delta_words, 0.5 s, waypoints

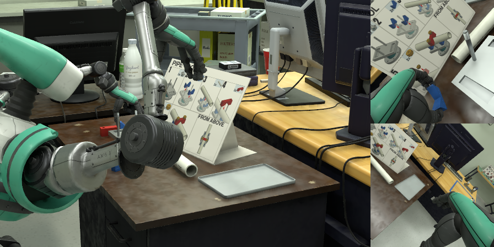R -27 315 1404, 0 100 0, 77 0 64, 96, tips 15 -12 123, 21 106 124, 4 106 125, -13 107 122, -28 104 102. L -202 640 2111, -1 100 0, -99 -1 -15, 51, tips 15 -14 124, 23 -80 125, 6 -80 125, -10 -42 57, -22 -41 51. Base. Camera 700, 0 29 96, 100 0 0

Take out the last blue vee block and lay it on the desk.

R down 1 tipaway 0 L down 30 away 2 cw 3 close 14t501478496i499511499m500511498r500499499l500499499 B500500500
